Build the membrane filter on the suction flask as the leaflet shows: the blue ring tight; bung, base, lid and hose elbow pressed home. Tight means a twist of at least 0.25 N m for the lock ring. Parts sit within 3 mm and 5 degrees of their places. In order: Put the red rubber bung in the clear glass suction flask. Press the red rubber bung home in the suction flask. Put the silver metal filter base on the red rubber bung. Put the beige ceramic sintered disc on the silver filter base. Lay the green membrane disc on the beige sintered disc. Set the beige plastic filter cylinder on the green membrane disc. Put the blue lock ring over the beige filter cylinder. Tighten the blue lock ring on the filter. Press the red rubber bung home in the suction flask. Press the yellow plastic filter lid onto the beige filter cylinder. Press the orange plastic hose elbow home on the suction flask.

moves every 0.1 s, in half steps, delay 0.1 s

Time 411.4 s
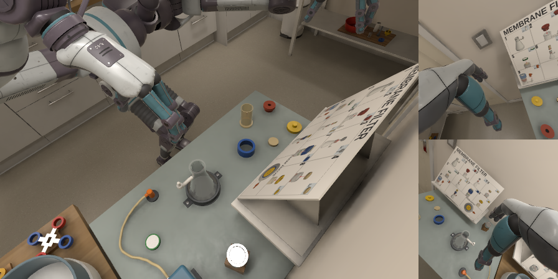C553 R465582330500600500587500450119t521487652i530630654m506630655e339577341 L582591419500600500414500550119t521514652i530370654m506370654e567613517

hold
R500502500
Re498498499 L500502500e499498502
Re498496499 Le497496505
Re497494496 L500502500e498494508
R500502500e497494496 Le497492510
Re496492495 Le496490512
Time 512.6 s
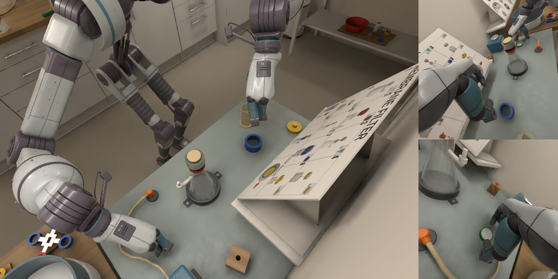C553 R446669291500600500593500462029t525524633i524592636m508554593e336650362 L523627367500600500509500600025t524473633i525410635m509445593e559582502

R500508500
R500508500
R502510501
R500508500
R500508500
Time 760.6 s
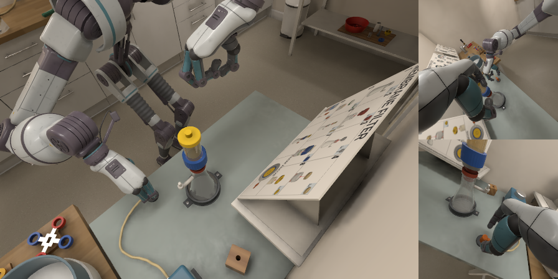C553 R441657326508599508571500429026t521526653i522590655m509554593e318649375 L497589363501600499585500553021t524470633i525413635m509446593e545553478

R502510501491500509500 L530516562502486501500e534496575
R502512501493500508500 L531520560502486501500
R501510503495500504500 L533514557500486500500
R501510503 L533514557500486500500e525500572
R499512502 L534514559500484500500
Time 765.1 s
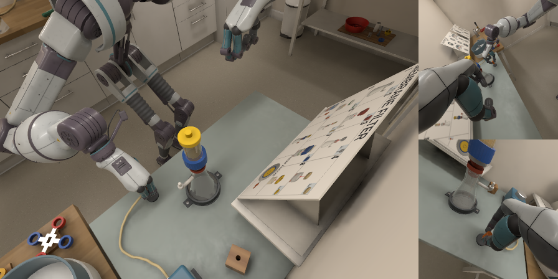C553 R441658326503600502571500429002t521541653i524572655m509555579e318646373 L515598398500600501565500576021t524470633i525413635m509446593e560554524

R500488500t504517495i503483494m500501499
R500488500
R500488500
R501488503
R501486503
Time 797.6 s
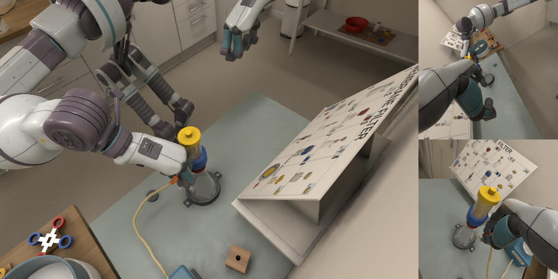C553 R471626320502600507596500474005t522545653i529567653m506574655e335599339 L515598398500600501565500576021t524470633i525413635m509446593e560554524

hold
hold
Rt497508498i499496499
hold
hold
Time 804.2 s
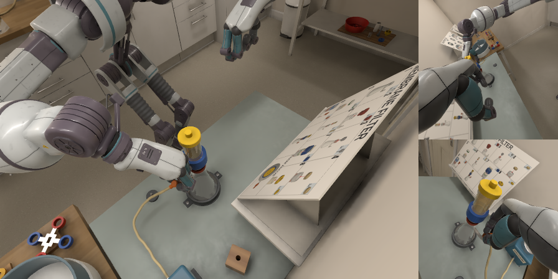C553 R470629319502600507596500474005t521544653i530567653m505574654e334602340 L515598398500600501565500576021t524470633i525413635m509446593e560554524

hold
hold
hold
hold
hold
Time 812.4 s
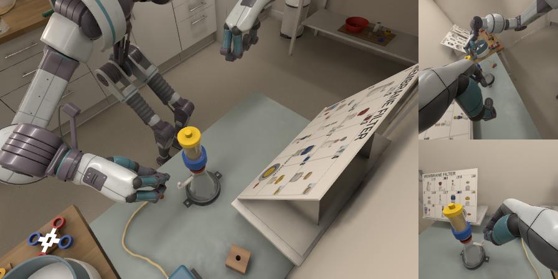C553 R462620315553576537566490426000t521553653i530565655m506563654e331645361 L515598398500600500565500576021t524470633i525413635m509446593e560554524

R487518495519520485500
R488518496520522484500t502508497i499493497m500499499
R488518496518522484500
R490516497517518486500
R492514498514516487500t502512496i499490497m500497499
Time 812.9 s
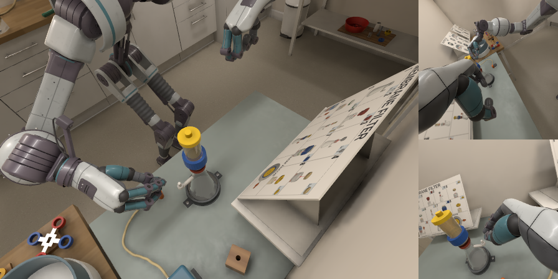C553 R459624314569562538551496414000t521553653i530565655m506563654e331657372 L515598398500600501565500576021t524470633i525413635m509446593e560554524

R496512500510512490500t502514495i499489496
R496512498508508493500t502512496i499490497
R498506499504504497500t502508497i499493497m500499499
Rt502507498
hold
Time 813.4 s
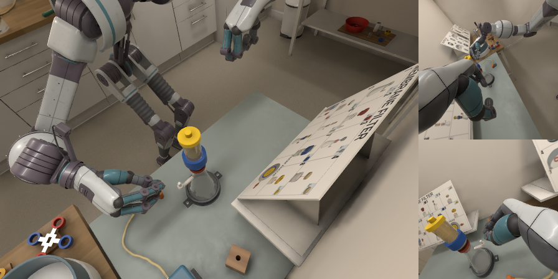C553 R458626313577553535542500409000t520553653i530565655m506563654e332664379 L515598398500600501565500576021t524470633i525413635m509446593e560554524

Rt502511496i500491497m500498499
hold
Rt502510497
Ri499492497
Rt502509497
Rt502507498i499494498m501499500
Rt502501500i500502501m501498498
Rt501482504i500521504m502488483
Rt498461504i496543503m502485461
Rt498451501i495549499m502492452
Rt501455496i494540494m501502464
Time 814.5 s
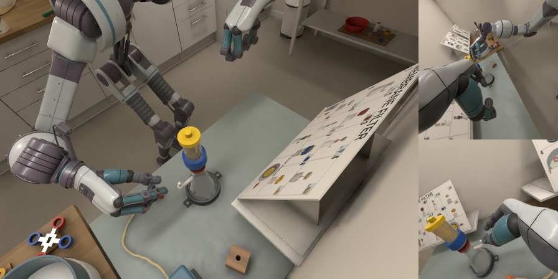C553 R458626313577553535542500409014t521534657i529588659m508550632e331664378 L515598398500600501565500576021t524470633i525413635m509446593e560554524

Rt503472495i495522494
Rt502484496m500502495
Ri498506498m500502496
Rm500502496
hold
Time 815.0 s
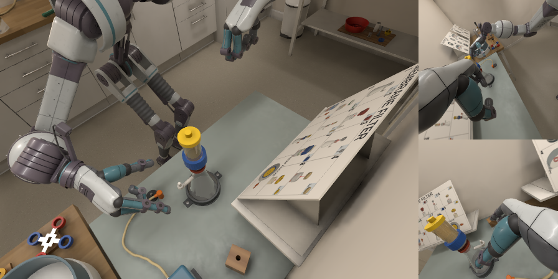C553 R458626313577553535542500409081t522488652i522625654m509553595e331664378 L515598398500600501565500576021t524470633i525413635m509446593e560554524

hold
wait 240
Ri502500500m499501508
Ri505500500m498511533
Ri507501500m497542555
Ri506501500m498570548
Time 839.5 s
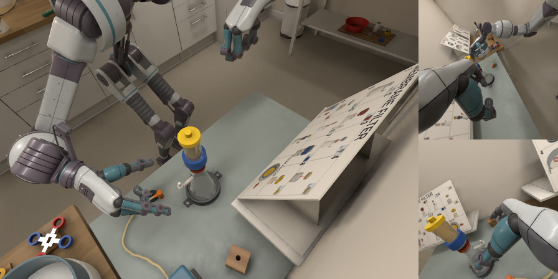C553 R458626313577553535542500409087t522487652i525629653m507559618e331664378 L515598398500600501565500576021t524470633i525413635m509446593e560554524

Ri503499501m499561524
Ri501499501
Ri501500500m500512499
hold
Ri500501500
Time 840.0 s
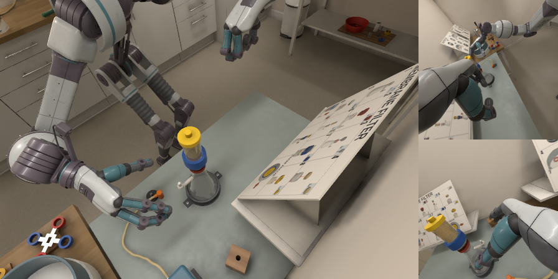C553 R458626313577553535542500409119t522486652i530626655m505630654e331664378 L515598398500600501565500576021t524470633i525413635m509446593e560554524

hold
hold
hold
R499502502499498502500t500506501i500496501m500498500
R495506504494494506500t500510501i500493501m500494500
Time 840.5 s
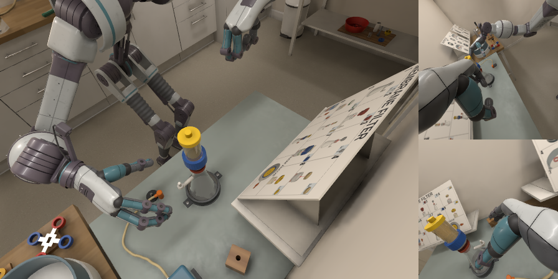C553 R458626313577553535542500409119t522487652i530629654m505630654e331664378 L515598398500600501565500576021t524470633i525413635m509446593e560554524

R493508505490490510500t499512501i500491500m500491500
R491510509486488513500t499511500i500490500m500490500
R489512512484486516500t500510500i500490500m500490500
R487516516482484517500t500510500i500490500m500490500
R487516516481482519500t500511500i500490500m500489500
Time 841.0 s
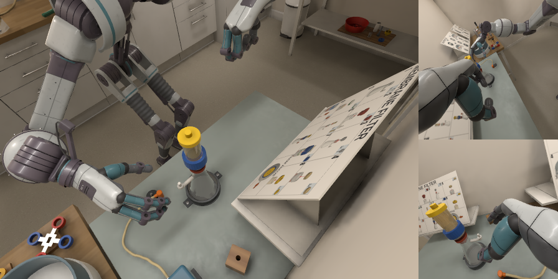C553 R456629316567565536551495414089t522505653i530613655m506616654e329660377 L515598398500600501565500576021t524470633i525413635m509446593e560554524

R487516516480480521500t500511500i500490500m500489500
R487514516480480521500t500511500i500490500m500489500
R487516516480482521500t500510500i500490500m500490500
R487518516481482519500t500509500i500489500m500490500
R490520515481482519500t500508500i500489500m500489500
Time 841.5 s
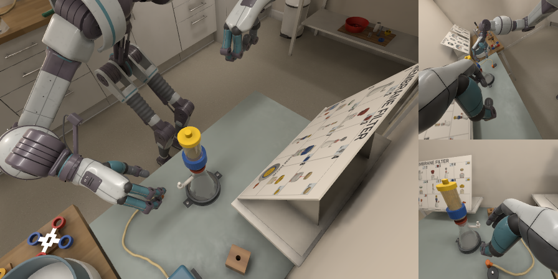C553 R451635320547582532566490426053t521523653i530595655m506597654e323652373 L515598398500600501565500576021t524470633i525413635m509446593e560554524

R491522516481482519500t500508500i500495500m500489500
R494522515481482522500t500502500i500495500m500496500
R495524513481482522500t500502500i500496500m500496500
R496524512480482521500t500499500i500499500m500499500
R498528512481482519500t500505499i500497499m500497500
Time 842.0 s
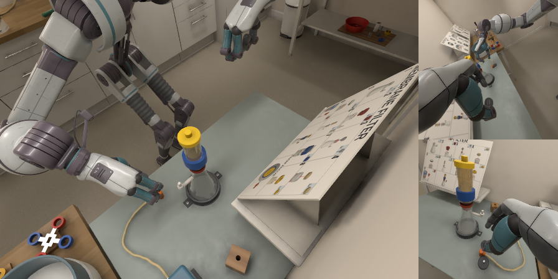C553 R449640323530592524577491437038t521529653i530586655m506587654e321646370 L515598398500600501565500576021t524470633i525413635m509446593e560554524

R499528511481482519500t500502500i500499500
R500528509481482519500t500503500i500497500m500499500
R501528510480482521500t501508498i500494499m500498499
R503530511480482521500t500499500i500501500m500500501
R504530509481482519500m500500501
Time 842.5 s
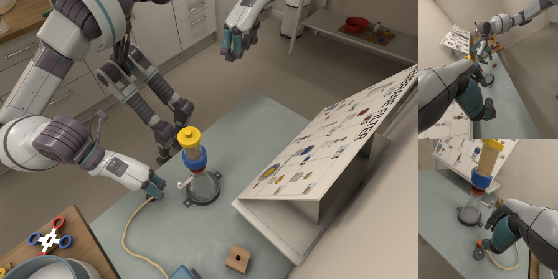C553 R448648325510599510587496452027t522535652i529581654m506585654e319639366 L515598398500600501565499576021t524470633i525413635m509446593e560554524

R503530506486486513500
R503528506493492508500
R501528507
R502524505499498502500
R500520504
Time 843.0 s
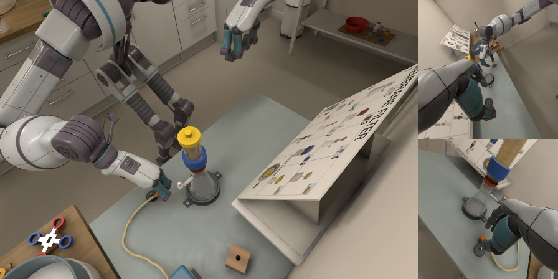C553 R448656326501600502591500459034t521531653i530585654m506585655e318634364 L515598398500600501565499576021t524470633i525413635m509446593e560554524

R501514503
hold
R500502500
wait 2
R500502500
R500504500
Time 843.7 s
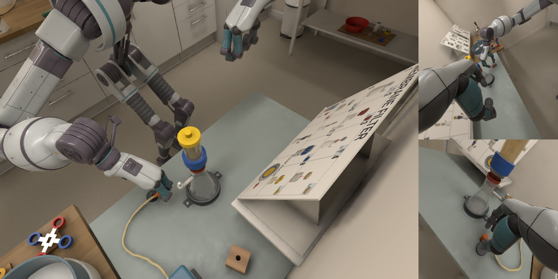C553 R448658327501600502592500460034t521531653i530585654m506585655e318635365 L515598398500600501565500576021t524470633i525413635m509446593e560554524

R500506500
R500508500
R497512501
R497512501
R497512501
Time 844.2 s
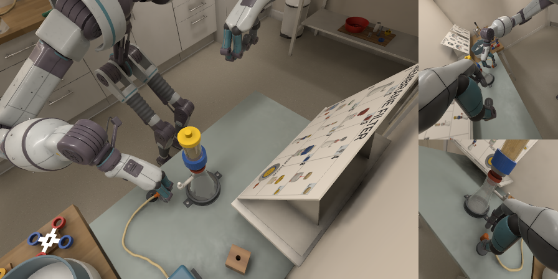C553 R448660327501600502592500460034t521531653i530585654m506585655e318636365 L515598398500600501565500576021t524470633i525413635m509446593e560554524

R500512500
R500514500
R500512500
R500510500
R500508500
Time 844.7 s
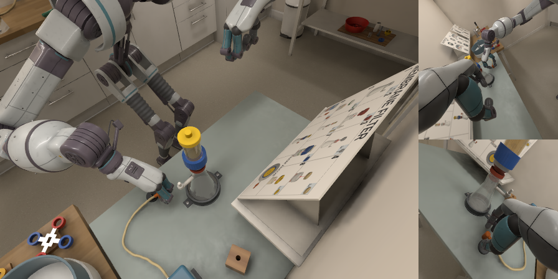C553 R448663327501600502592500460034t521531653i530585654m506585655e317637366 L515598398500600501565500576021t524470633i525413635m509446593e560554524

R500508500
hold
hold
hold
R498502499t500501500i500499500m500497499
Rt500504500i500496500m500494499
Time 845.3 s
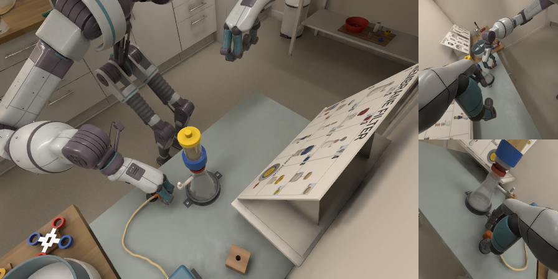C553 R448664327501600502592500460034t521531653i530585654m506585655e317637367 L515598398500600501565500576021t524470633i525413635m509446593e560554524

R500502500m500495500
Rt500504500i500496500m500496500
Rt500503500i500496500m500496500
Rt500503500i500496500m500495500
Rt500503500i500496500m500495500
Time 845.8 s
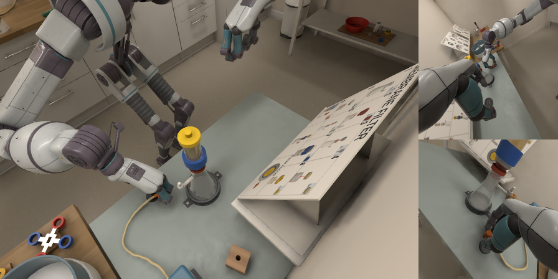C553 R448664327501600502592500460023t522535653i529580654m506578654e317637367 L515598398500600501565500576021t524470633i525413635m509446593e560554524

Rt500504500i500496500m500495500
Ri500495500m500495500
Rt500504500i501500500m500495500
Rt500504500i500501500m500495500
Rt499501500m500499500
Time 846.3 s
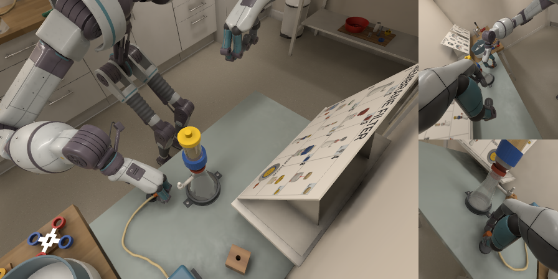C553 R448664327501600502592500460012t522540653i530574655m506570655e317637367 L515598398500600501565500576021t524470633i525413635m509446593e560554524

Rt500503499i500496499m500499499
Rt500508498i500492498m500497498
Rt501511496i500490497m501495497
Rt500507498i500495499m501497499
Rt500507498i500494499m500497499
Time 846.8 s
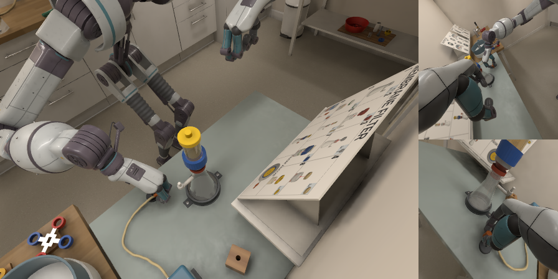C553 R448664327501600502592500460008t522543653i530573654m506569654e317637367 L515598398500600501565500576021t524470633i525413635m509446593e560554524

hold
hold
hold
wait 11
Rt501508498i499494498m501496499
hold
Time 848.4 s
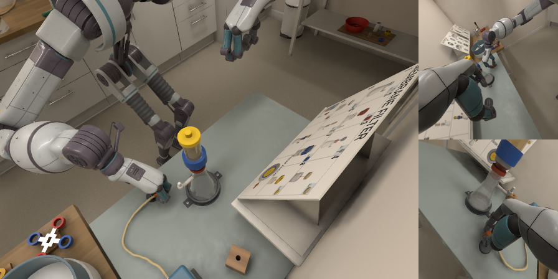C553 R448664327501600502592500460008t522543653i530573655m505569654e317637367 L515598398500600501565500576021t524470633i525413635m509446593e560554524

hold
hold
hold
hold
R499494502
R498486499
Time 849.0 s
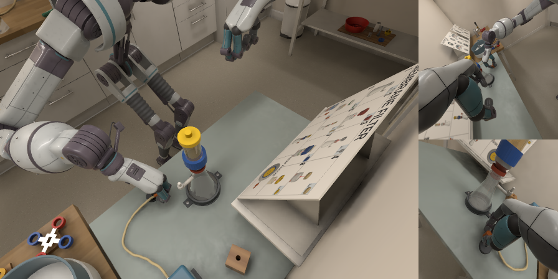C553 R448664327501600502592500460008t522542653i530573655m506568655e317637367 L515598398500600501565500576021t524470633i525413635m509446593e560554524

R498474499
R501466498
R503458499
R505452498500498500500
R509452496500496500500
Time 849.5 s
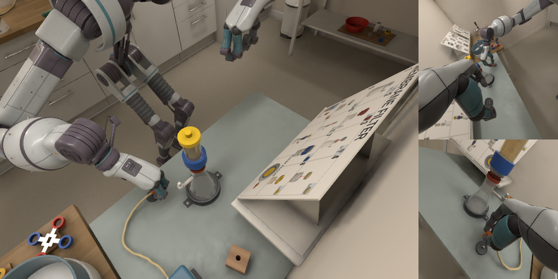C553 R448655326501600502592500460008t522542653i530573655m506568655e318635364 L515598398500600501565500576021t524470633i525413635m509446593e560554524

R512454495500492500500
R513456493500492500500
R513454493500492500500
R514454491500492500500
R514452491500492500500
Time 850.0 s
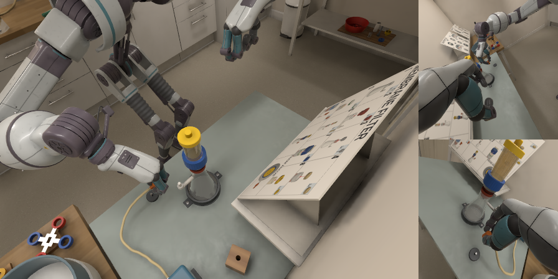C553 R451645325501600502594500466008t522542653i530573655m506568655e321630359 L515598398500600501565499576021t524470633i525413635m509446593e560554524

R513454493500492500500
R513454493500492500500
R514454491500492500500
R516454488500492500500
R518456487500492500500
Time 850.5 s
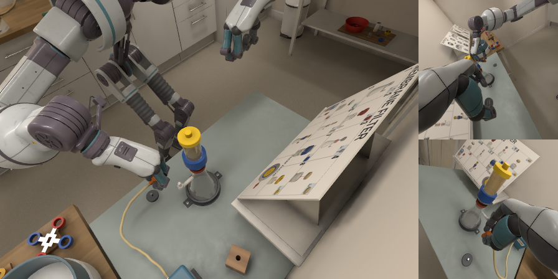C553 R454634323501600502596500472007t522543653i530573655m506568655e325622352 L515598398500600501565499576021t524470633i525413635m509446593e560554524

R523460487500492500500
R529464488500492500500
R533470490500492500500
R539482491
R542492493498496499500
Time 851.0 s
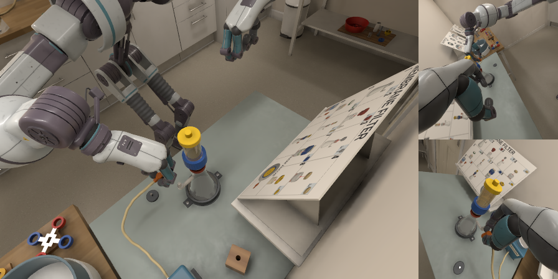C553 R462624320500600502598500479007t522543653i530573655m506568655e330606343 L515598398500600501565499576021t524470633i525413635m509446593e560554524

R543502496
R536508497t501509498i500493498
R525512500t500510497i500492497
R512510502501500498500t500511497i499491497m500496497
R505506503i499492497
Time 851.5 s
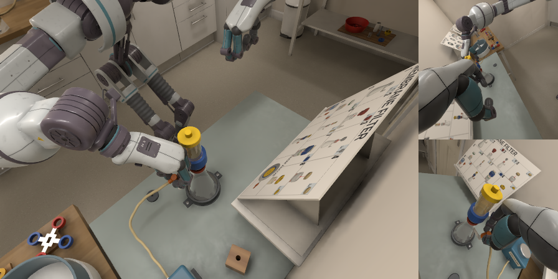C553 R469626319500600502598500480006t523543653i530572654m506567655e334596340 L515598398500600501565499576021t524470633i525413635m509446593e560554524

Rm500496498
hold
hold
R500500500498500499500
R499502502496500495500
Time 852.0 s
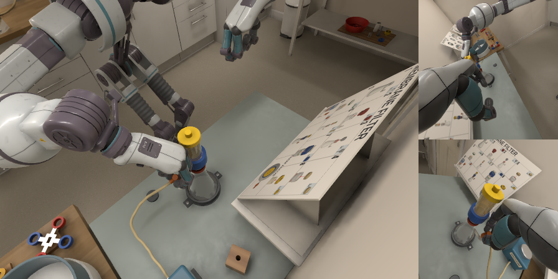C553 R470626320501600502598499480006t523543653i530572654m506567654e334596340 L515598398500600501565500576021t524470633i525413635m509446593e560554524

R497502501492500493500e488524509
R496502500491500491500
R496502500491500491500
R496502500491500491500
R496502498492500493500
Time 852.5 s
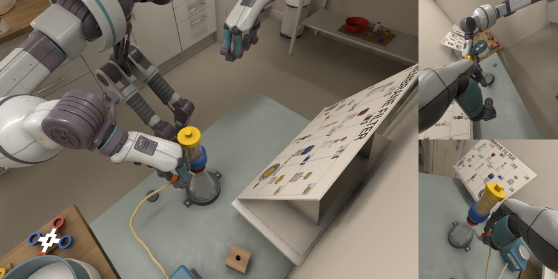C553 R469627320508600496598492480006t523543653i530572654m506567654e331603342 L515598398500600500565500576021t524470633i525413635m509446593e560554524

R498502499494500494500
R500500500
Rt499511496
hold
hold
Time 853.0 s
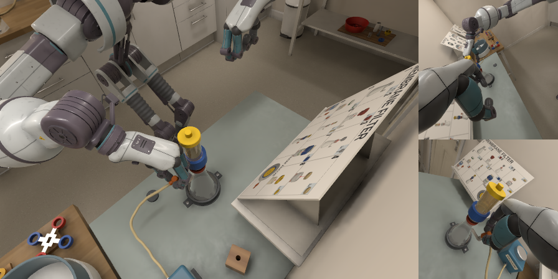C553 R469627319511599493597488480006t523543653i530572654m506567654e330608344 L515598398500600501565500576021t524470633i525413635m509446593e560554524

hold
hold
hold
hold
hold
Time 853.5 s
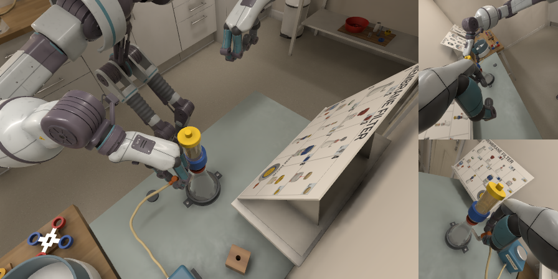C553 R469627319511599493597488480006t523543652i530572654m506567654e330607344 L515598398500600501565500576021t524470633i525413635m509446593e560554524

hold
hold
hold
hold
hold
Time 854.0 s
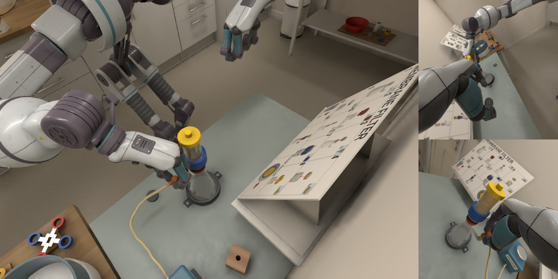C553 R469627319511599493597488480007t523543653i530572654m505567654e330607344 L515598398500600501565500576021t524470633i525413635m509446593e560554524

Rt498511497
hold
hold
hold
Rt501512496
